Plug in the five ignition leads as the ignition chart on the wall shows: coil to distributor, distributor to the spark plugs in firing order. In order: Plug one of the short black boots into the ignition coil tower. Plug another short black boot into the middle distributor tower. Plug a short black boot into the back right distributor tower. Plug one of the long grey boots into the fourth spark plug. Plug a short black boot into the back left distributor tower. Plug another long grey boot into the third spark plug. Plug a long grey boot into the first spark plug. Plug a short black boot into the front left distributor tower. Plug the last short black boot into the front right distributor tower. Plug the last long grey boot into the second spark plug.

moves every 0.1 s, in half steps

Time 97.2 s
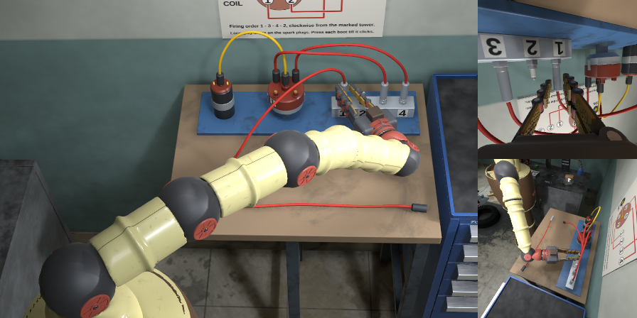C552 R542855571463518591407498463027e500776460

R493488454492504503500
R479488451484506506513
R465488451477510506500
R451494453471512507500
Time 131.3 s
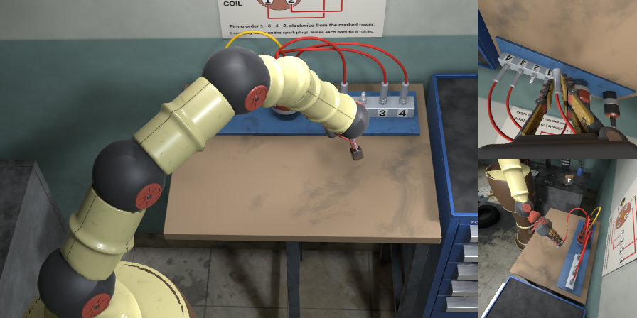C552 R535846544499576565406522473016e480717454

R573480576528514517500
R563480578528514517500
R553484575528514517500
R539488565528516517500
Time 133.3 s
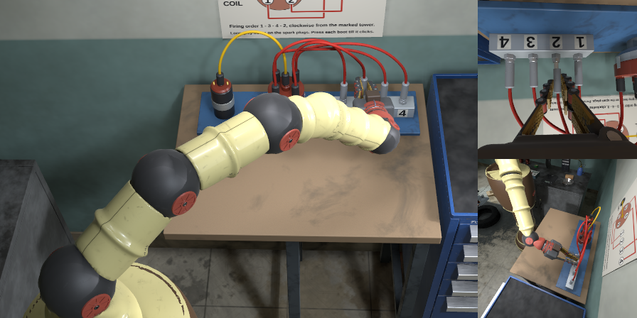C552 R553851572498541591400501498016e492752461

R495532496
R492540496
R491542497
R489526498
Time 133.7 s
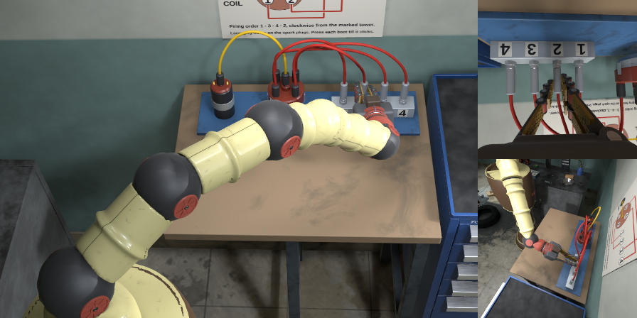C552 R553855572499540591400501498016e492756462

R489520498497500502500
R489518498
R492506498
R494494499
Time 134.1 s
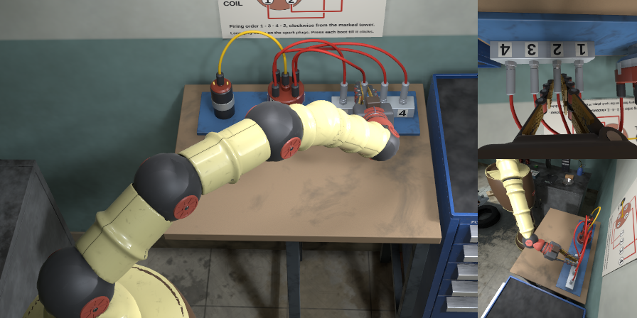C552 R553855572499540592400501498016e492756462

R494492499
R494492499
hold
hold
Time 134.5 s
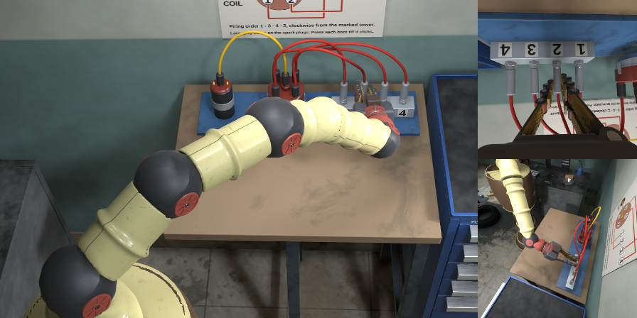C552 R553855572498542591400500498016e492754461

R494492499500500500514
R494492499500500500511
hold
hold
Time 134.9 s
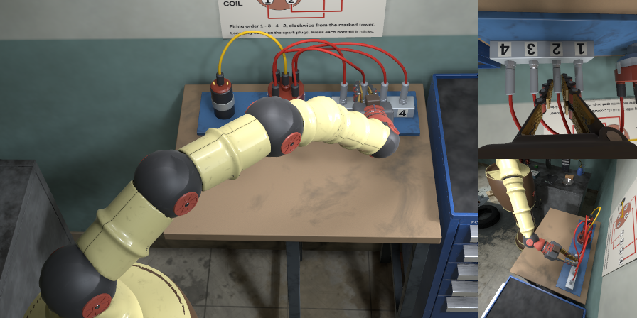C552 R553854572499542591400501498022e492754462

hold
hold
R500494493
R499490488
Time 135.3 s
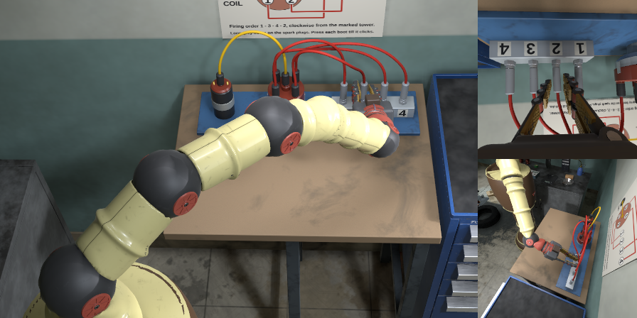C552 R553854572498542591400500498028e492754461

R499484477
R499476462
R500468447500500500540
R500464432500498500540
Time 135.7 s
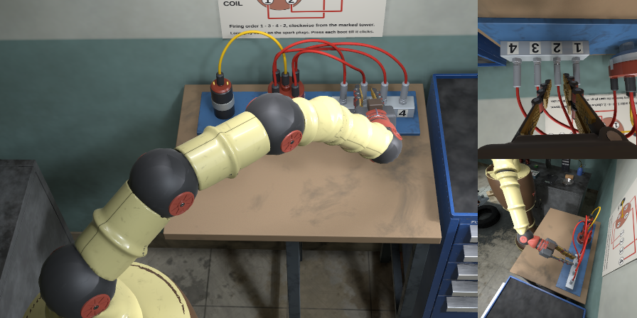C552 R553850564499542591400500499028e492748458

R500460421500498500540
R499458409500498500540
R497458406500500500540
R494460405500500500540
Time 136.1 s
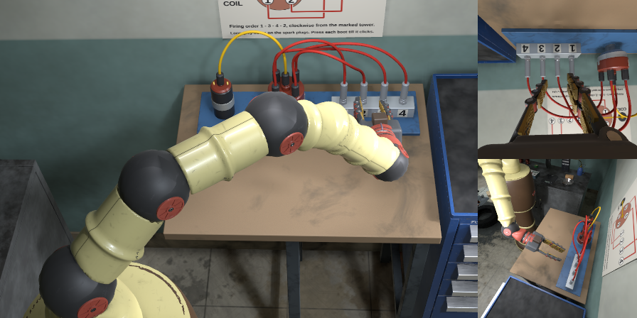C552 R553842545499542591400501499050e493736448

R493464411500498500540
R497466420501498502539
R496472437
R496478455
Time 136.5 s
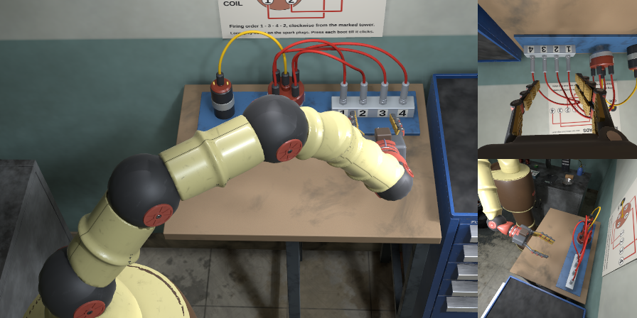C552 R552836531499541591400500498085e493727439

R494488473
R497494488
Re512498507
hold
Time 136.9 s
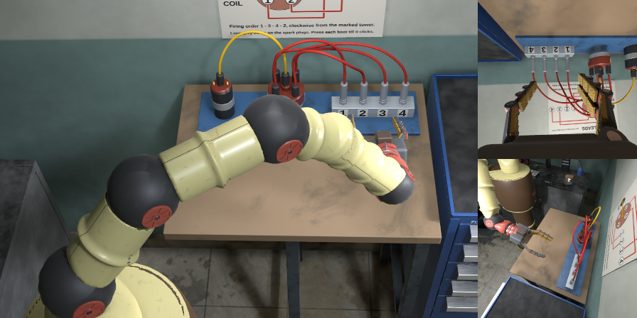C552 R552835529498541591400500498093e493725437

hold
hold
hold
hold
R496494498
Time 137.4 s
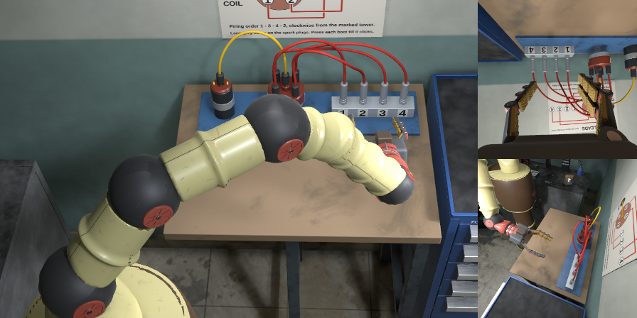C552 R552835528498541591400500498093e493725437

hold
R498494497
hold
hold
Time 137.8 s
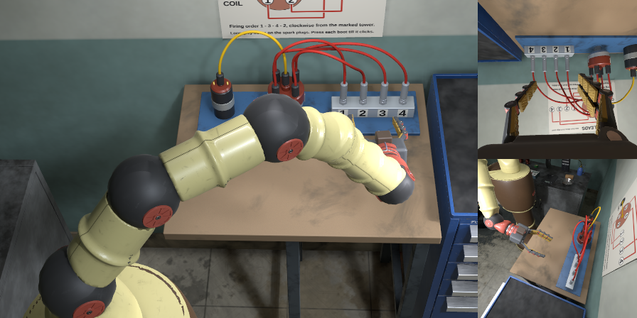C552 R552835528498541591400500498093e493725437

hold
hold
hold
hold
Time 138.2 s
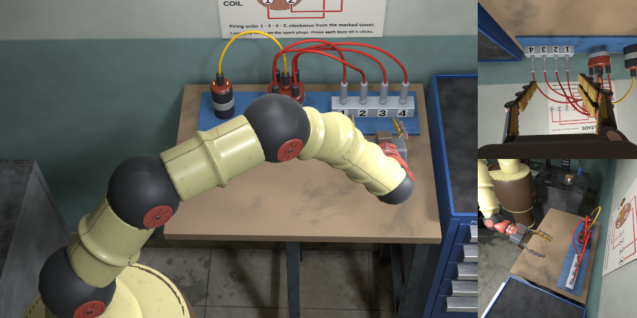C552 R552835528498541591400500498093e493725437

done
